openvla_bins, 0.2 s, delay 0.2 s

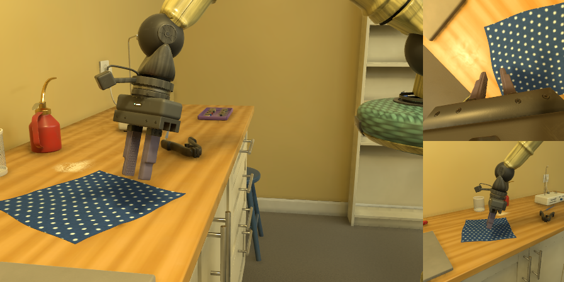R -123 49 712, -18 98 0, -78 -14 61, 29. Camera 293, 0 -97 -23

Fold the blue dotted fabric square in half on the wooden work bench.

128 130 128 128 126 127 67
